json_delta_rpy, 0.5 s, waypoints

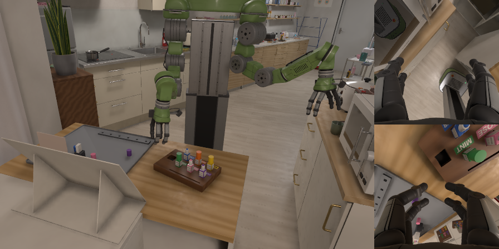R 523 -228 128, 6 -11 -99, 92 40 1, 34, tips 19 -25 146, 18 25 146, -18 25 146, -18 -25 146. L 391 510 253, 15 14 -98, 46 -89 -6, 126, tips 18 74 147, 18 -74 147, -18 -74 147, -18 74 147. Base. Camera 1491 -75 672, -90 -3 -43, -5 100 4

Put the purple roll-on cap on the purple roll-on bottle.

{"right": {"position": {"x": -24.5, "y": -123.6, "z": -8.7}, "rotation": {"roll": -1.7, "pitch": -0.5, "yaw": 33.4}, "grip": 0.26, "thumb": {"thumb_x": -0.6, "thumb_y": -0.5, "thumb_z": -0.1}, "index": {"index_x": 0.0, "index_y": 0.4, "index_z": 0.0}, "middle": {"middle_x": 0.0, "middle_y": -0.1, "middle_z": 0.0}, "ring": {"ring_x": 0.0, "ring_y": 0.7, "ring_z": 0.0}}, "left": {"rotation": {"roll": 0.1, "pitch": 0.0, "yaw": 0.0}}, "base": {"forward": -0.1, "left": 0.1, "turn_left": 0.0}}
